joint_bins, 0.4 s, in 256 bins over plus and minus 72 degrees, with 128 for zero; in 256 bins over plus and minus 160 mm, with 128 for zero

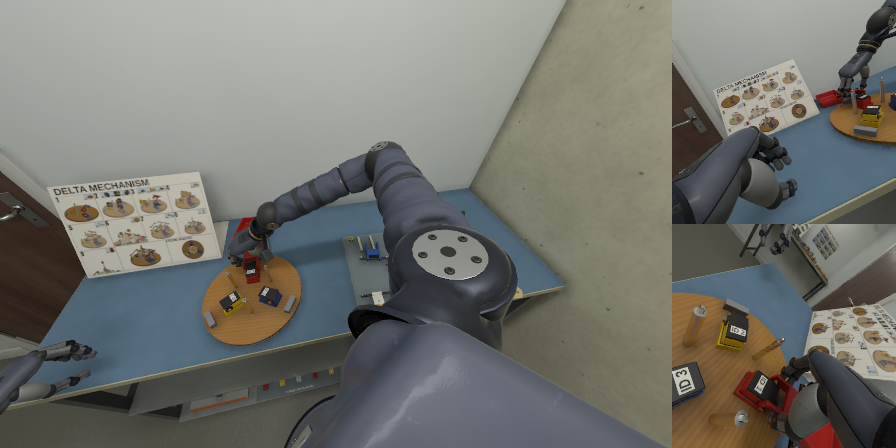R joints 76 58 -105 97 65 -27 4, 557 -254 66, 12 -11 -99, 70 71 0, 40, tips 15 19 124, 24 73 125, 6 73 125, -10 41 59, -21 38 54. L joints 36 31 -31 74 90 -56 -38, 612 143 101, -1 -47 -88, -68 65 -34, 20, tips 15 -30 124, 21 -64 126, 4 -64 125, -12 -65 122, -27 -67 110. Torso joints 797. Base. Head -55 46. Camera 95 -66 660, 40 -58 -72, -82 -57 0

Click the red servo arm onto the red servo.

126 127 128 127 126 130 129 67 128 128 128 128 128 128 128 128 128 128 128 128 128 128 128 128 128 128 128 128 128 128 52 128 128 128 128 128 128 128 128 128 128 128 128 128 128 128 128 128 128 128 128 128
